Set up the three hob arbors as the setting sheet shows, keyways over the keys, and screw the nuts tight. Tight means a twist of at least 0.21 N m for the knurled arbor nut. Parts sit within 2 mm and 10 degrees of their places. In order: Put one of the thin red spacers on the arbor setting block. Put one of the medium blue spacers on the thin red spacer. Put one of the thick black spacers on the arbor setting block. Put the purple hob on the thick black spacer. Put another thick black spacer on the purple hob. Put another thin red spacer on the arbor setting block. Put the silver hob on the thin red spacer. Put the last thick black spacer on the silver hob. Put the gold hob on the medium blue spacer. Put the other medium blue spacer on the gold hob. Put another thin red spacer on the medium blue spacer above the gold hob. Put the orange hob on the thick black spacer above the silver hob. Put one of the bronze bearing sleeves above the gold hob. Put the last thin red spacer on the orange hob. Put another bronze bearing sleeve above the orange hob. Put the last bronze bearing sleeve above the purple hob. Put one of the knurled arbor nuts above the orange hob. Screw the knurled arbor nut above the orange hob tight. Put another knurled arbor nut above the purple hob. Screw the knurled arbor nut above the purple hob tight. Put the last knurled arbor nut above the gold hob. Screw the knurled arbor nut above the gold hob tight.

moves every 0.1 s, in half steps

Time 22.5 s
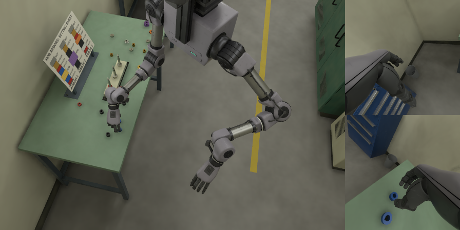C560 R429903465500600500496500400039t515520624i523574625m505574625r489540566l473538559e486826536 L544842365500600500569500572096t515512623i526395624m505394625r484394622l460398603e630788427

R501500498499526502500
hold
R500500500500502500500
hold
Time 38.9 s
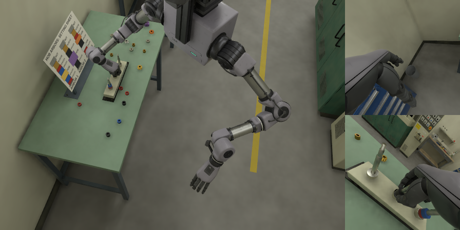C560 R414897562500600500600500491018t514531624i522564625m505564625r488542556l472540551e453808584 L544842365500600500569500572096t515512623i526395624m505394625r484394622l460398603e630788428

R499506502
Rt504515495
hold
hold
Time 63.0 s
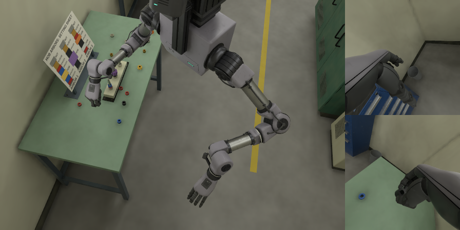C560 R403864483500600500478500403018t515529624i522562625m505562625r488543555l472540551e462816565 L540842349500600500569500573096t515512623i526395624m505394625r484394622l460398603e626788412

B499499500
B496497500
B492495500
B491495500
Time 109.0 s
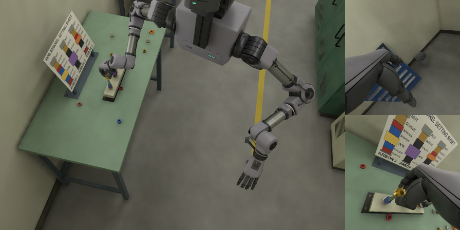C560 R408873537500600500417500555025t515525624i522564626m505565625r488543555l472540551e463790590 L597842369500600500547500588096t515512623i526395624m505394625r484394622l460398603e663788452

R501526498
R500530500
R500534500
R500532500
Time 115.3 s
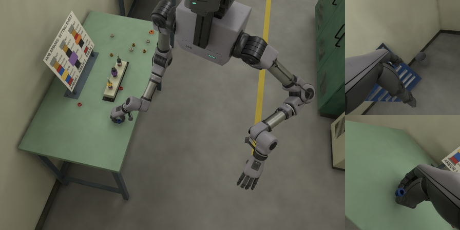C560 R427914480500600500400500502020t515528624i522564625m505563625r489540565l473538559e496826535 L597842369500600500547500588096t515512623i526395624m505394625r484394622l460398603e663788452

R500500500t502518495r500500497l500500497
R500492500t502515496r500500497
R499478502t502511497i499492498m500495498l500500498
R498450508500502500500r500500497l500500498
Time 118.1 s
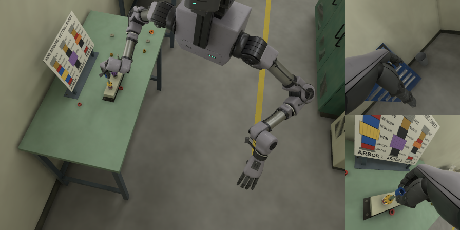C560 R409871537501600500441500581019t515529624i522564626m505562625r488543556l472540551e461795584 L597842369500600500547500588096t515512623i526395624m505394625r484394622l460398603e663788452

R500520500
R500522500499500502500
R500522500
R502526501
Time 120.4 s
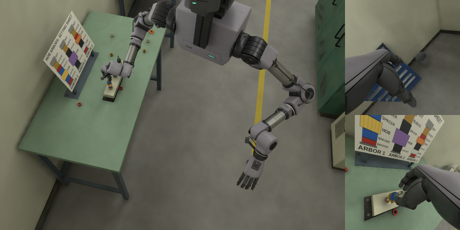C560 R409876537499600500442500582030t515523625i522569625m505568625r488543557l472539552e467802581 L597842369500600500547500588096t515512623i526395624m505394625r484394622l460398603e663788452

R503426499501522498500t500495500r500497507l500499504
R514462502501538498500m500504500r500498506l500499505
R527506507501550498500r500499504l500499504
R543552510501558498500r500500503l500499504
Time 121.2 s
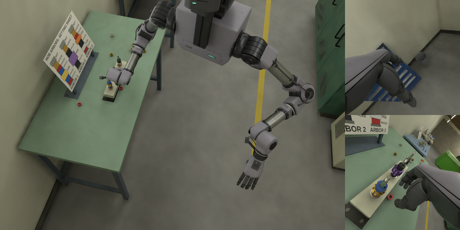C560 R424892541500600500511500599039t515520624i523574625m505574625r489540566l473538560e472811571 L597842369500600500547500588096t515512623i526395624m505394625r484394622l460398603e663788452

R551588512500550500500
R535558509500534500500
R518532504500518500500
R506512502500508500500
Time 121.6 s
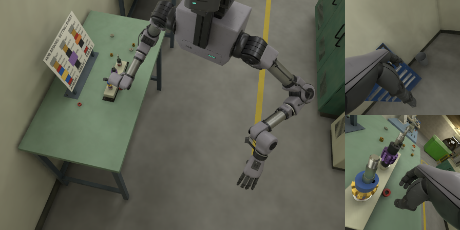C560 R431903542500600500532500595039t515520624i523574626m505574625r489540566l473538560e476816565 L597842369500600500547500588096t515512623i526395624m505394625r484394622l460398603e663788452

R502502501
hold
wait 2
R495508503
R488520505t500502500i500498500m500498500
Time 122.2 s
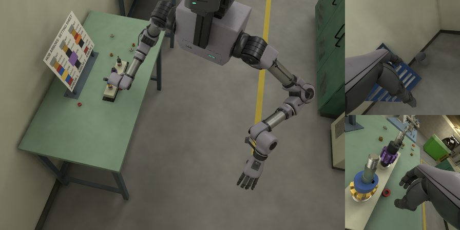C560 R431903543500600500533500595039t515520624i523574626m505574625r489540566l473538560e476816564 L597842369500600500547500588096t515512623i526395624m505394625r484394622l460398603e663788452

R477540507t500505500i499495500m500495500
R470554509500498500500t500505500
R472548508t500505500i499494500m500495500
R482530505t500504500i499494500m500495500
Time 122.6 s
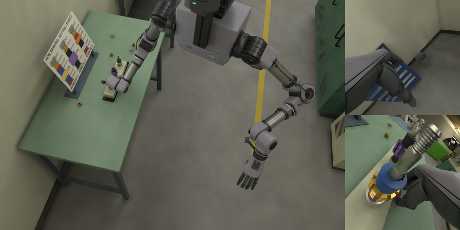C560 R425913544500600500532500595029t515525624i522569626m505569625r489540566l473538560e473818556 L597842369500600500547500588096t515512623i526395624m505394625r484394622l460398603e663788452

R492516504t500504500i499494500m500495500
R497508501t500505500i499494500m500495500
R502506501500502500500t501505500i499494500m500495500
R502508501t501501500i500498500m500495500
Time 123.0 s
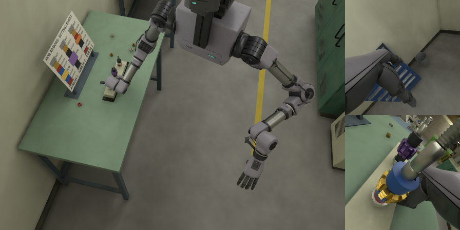C560 R424914545500600500532500595022t513527625i522564626m505563626r489540566l473538560e472819555 L597842369500600500547500588096t515512623i526395624m505394625r484394622l460398603e663788452

Rt502503499i500497499m500499499
Rt502509497i500495498m500498498r500500499l500500499
Rt503516496i499492497m500495497r500500497l500500497
Rt503521494i499489497m500492497
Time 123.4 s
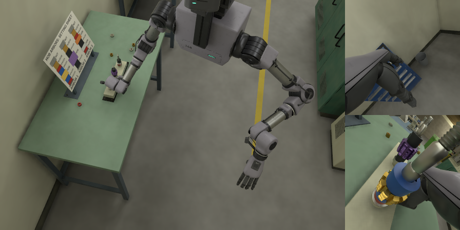C560 R424914545500600500533500595020t514528624i522563625m505562625r489540565l473538558e472819554 L597842369500600500547500588096t515512623i526395624m505394625r484394622l460398603e663788452

R503504499t503519495r500500497
R503496499r500500497l500500498
R503480499500498500500l500500498
R498444499500490500500r500500497l500500498
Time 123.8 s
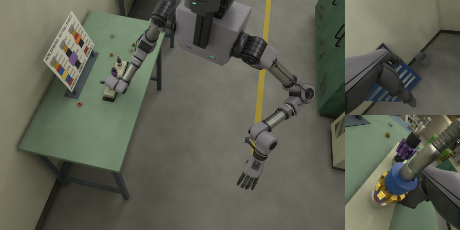C560 R424913544500600500532500595018t514529624i522563626m505562625r489540561l473538556e473818556 L597842369500600500547500588096t515512623i526395624m505394625r484394622l460398603e663788452

R492410498500478500500t502517495r500501497l500500498
R481390494500452500500
R473384487500428500500t501517495r500501497l500501498
R467384485501412498500
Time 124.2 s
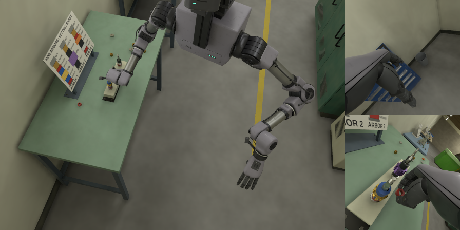C560 R421892543499600500501500600018t514529624i522563626m505562625r488541558l473538553e472811572 L597842369500600500547500588096t515512623i526395624m505394625r484394622l460398603e663788452

R465386485500404500500
R463398484500400500500r500501499l500501499
R465418485500402500500
R466450483500406500500
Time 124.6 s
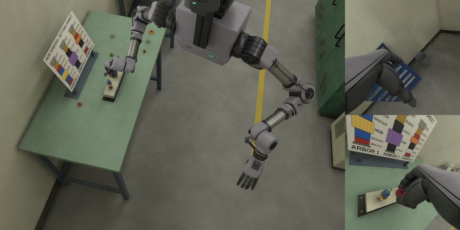C560 R413871540500600500436500577018t514529624i522562626m505562625r488542556l472539552e464792589 L597842369500600500547500588096t515512623i526395624m505394625r484394622l460398603e663788452

R469478484500414500500r500501500l500501499
R481494488500436500500
R488498492498460499500
hold
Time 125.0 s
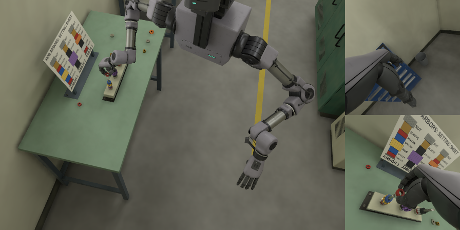C560 R409868537500600500408500540018t514529624i522562626m505562625r488543556l472540551e455777594 L597842369500600500547500588096t515512623i526395624m505394625r484394622l460398603e663788452

R498500499500496500500
hold
hold
hold
R501504498498494499500
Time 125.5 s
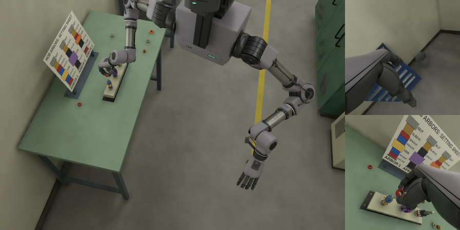C560 R408868537500600500407500538018t514529624i522562626m505562625r488543556l472540551e454776594 L597842369500600500547500588096t515512623i526395624m505394625r484394622l460398603e663788452

R501508498498490499500
R501510498500486500500
R501512498500486500500
R501512498500490500500
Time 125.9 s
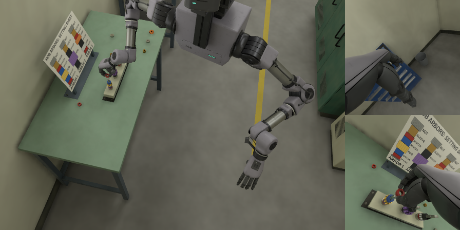C560 R409870537500600500404500530018t514529624i522562626m505562625r488543556l472540551e456777595 L597842369500600500547500588096t515512623i526395624m505394625r484394622l460398603e663788452

R501510498500494500500
R501514498
R500518500
R500520500
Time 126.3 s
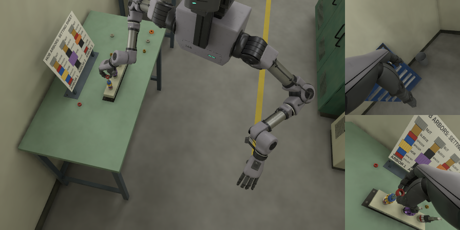C560 R409873537500600500404500527018t514529624i522562626m505562625r488543556l472540551e461782594 L597842369500600500547500588096t515512623i526395624m505394625r484394622l460398603e663788452

R500522500
R500526500
R500532500
R500534500
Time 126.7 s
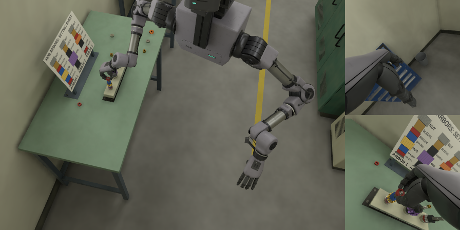C560 R409879537501600500404500527018t514529624i522562626m505562625r488543556l472540551e467789592 L597842369500600500547500588096t515512623i526395624m505394625r484394622l460398603e663788452

R502532501
R500522500
R500514500
hold
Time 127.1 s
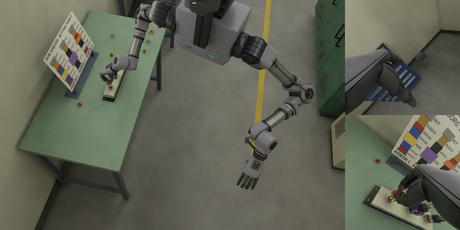C560 R409884537500600500404500527018t513529624i522562626m505562625r488543556l472540551e471794590 L597842369500600500547500588096t515512623i526395624m505394625r484394622l460398603e663788452

hold
R500500500
hold
Rt501513497i499492498m500494498
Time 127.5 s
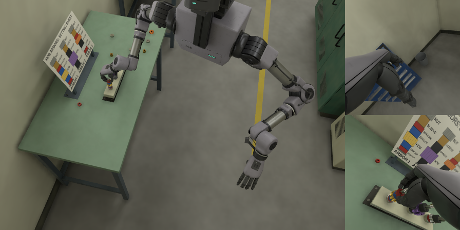C560 R409884537500600500404500527018t513529624i522562626m505562625r488543556l472540551e471794590 L597842369500600500547500588096t515512623i526395624m505394625r484394622l460398603e663788452

Rt500504499i500497499m500498499
Rt500499500i500501500m500501500
hold
R500498500i500501500m500501500
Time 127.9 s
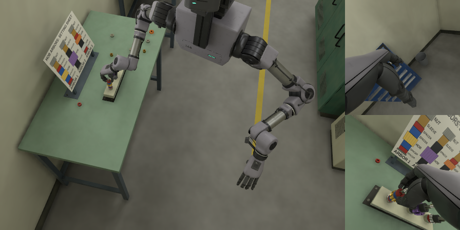C560 R409884537500600500404500527022t513527624i522564626m505564625r488543556l472540551e471794590 L597842369500600500547500588096t515512623i526395624m505394625r484394622l460398603e663788452

R500488500t500499500i500501500m500501500
R500472500
R497444501t500495500i500505500m500505500
R500422500t501493500i501509500m500508500r500498504l500499504
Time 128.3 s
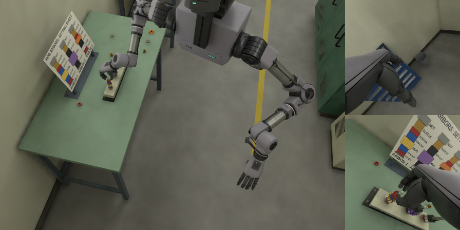C560 R409875537500600500404500527027t513524624i522567626m505566625r488543556l472540551e466788593 L597842369500600500547500588096t515512623i526395624m505394625r484394622l460398603e663788452

R512428495500502500500t501490500i501511499m500511500r500497507
R529450488500504500500t501489500i501511499m500511500l500499504
R558474477500506500500t501493500m500508500r500499505l500499504
R574490471t501497500r500500504l500499504
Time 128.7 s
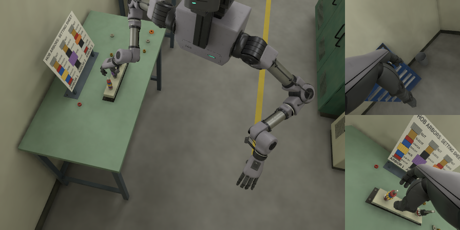C560 R416866534499600500405500530050t514514624i523579625m505579625r489540564l473538557e459778596 L597842369500600500547500588096t515512623i526395624m505394625r484394622l460398603e663788452

R569502476501504498500
R543502482l500499502
R517500493
R507500498
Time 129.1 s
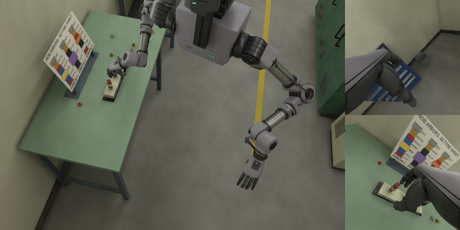C560 R425866531500600500405500531051t515514624i523580625m505579625r489540566l473537559e476790595 L597842369500600500547500588096t515512623i526395624m505394625r484394622l460398603e663788452

hold
hold
B499500499
B495497495
B487493488
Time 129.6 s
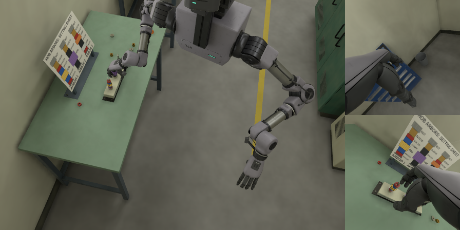C560 R425866532500600500405500531051t515514624i523580625m505579625r489540566l473537559e477790596 L597841369500600500548500588096t515512623i526395624m505394625r484394622l460398603e663788452

B477487478
B467482469
B459478461
B453475455
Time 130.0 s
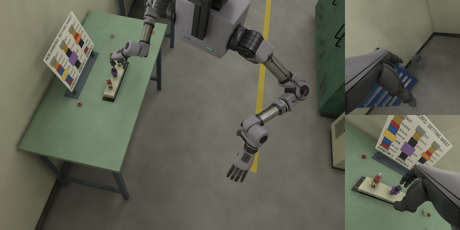C560 R427866557500600500408500539051t515514624i523580625m505579625r489540566l473537559e484790616 L585842380500600500555500584096t515512623i526395624m505394625r484394622l460398603e658788457

B446472449
B442470445
B440469443
B439468442
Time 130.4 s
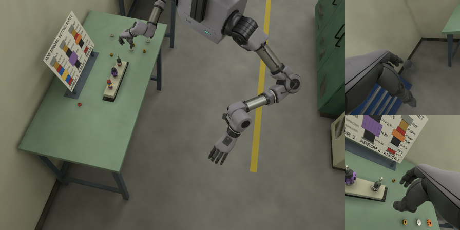C560 R437866603500600500415500553051t515514624i523580625m505579625r489540566l473537559e503790653 L565842404500600500567500574096t515512623i526395624m505394625r484394622l460398603e649788468

B440469443
B441470445
B444471447
B451474453
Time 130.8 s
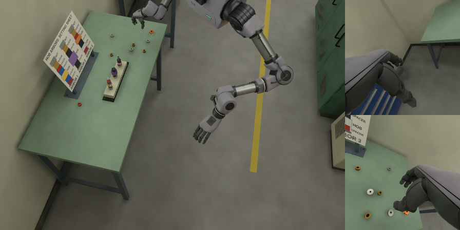C560 R455866648500600500425500566051t515514624i523580625m505579625r489540566l473537559e528790686 L549842431500600500578500562096t515512623i526395624m505394625r484394622l460398603e643788481

B458477459
B466482467
B475486476
B484491485
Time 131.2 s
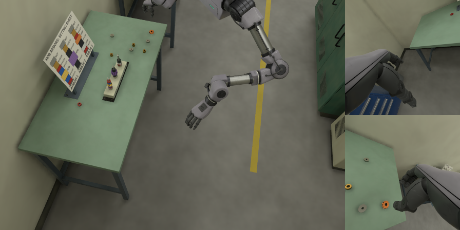C560 R471866675500600500432500574051t515514624i523580625m505579625r489540566l473537559e548790706 L541842449500600500585500553096t515512623i526395624m505394625r484394622l460398603e639788489

hold
hold
hold
hold
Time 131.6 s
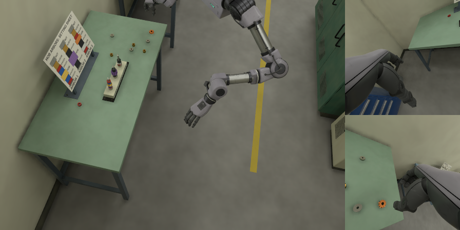C560 R471866676500600500433500574051t515514624i523580625m505579625r489540566l473537559e548790706 L541841450500600500585500553096t515512623i526395624m505394625r484394622l460398603e639788489

hold
hold
hold
R500510500
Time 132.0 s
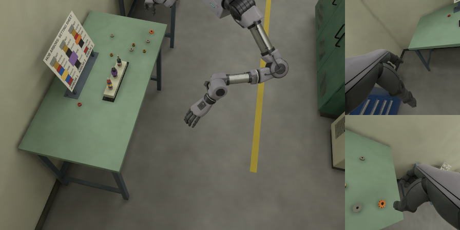C560 R471867676500600500433500574051t515514624i523580625m505579625r489540566l473537559e549791706 L541842450500600500585500553096t515512623i526395624m505394625r484394622l460398603e639788489

R499524502
R501554503500502500500
R503582503500504500500
R504600501
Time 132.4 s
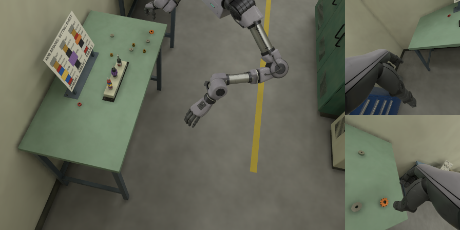C560 R471879677501600500434500575051t515514624i523580625m505580625r489540566l473537559e553798698 L541842450500600500585500553096t515512623i526395624m505394625r484394622l460398603e639788489

R503604503500504500500
R502606507
R503594503499504502500
R503568503
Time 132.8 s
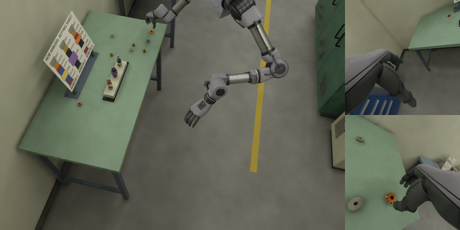C560 R472900678500600500436500577051t515514624i523580625m505580625r489540566l473537559e554809685 L541842450500600500585500553096t515512623i526395624m505394625r484394622l460398603e639788489

R502536501
R499514502
hold
hold
hold
